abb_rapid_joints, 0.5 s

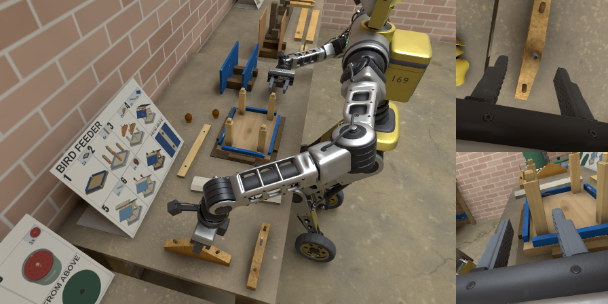R joints 16 42 -45 107 -48 51 -92, 322 -15 109, -9 100 -1, 100 9 0, 48. L joints 39 95 -55 61 -71 64 -29, 332 698 109, 26 3 -97, 12 -99 0, 56. Torso joints 380. Base. Camera 136 1004 794, 26 -64 -72, -93 -37 0
T_ROB_R: MoveAbsJ [16.0,42.3,-44.7,107.2,-48.1,51.2,-92.3], vmax, fine, tool0;
T_ROB_R: g_MoveTo 47.9;
T_ROB_L: MoveAbsJ [38.9,94.7,-55.1,61.2,-71.3,64.3,-29.1], vmax, fine, tool0;
T_ROB_L: g_MoveTo 56.1;
Set_torso [380.2];
Set_base [0.0,0.0,0.0];

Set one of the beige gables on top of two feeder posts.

T_ROB_L: MoveAbsJ [37.0,86.9,-56.2,54.2,-72.4,60.0,-31.4], vmax, fine, tool0;
Set_base [-0.2,0.0,0.0];
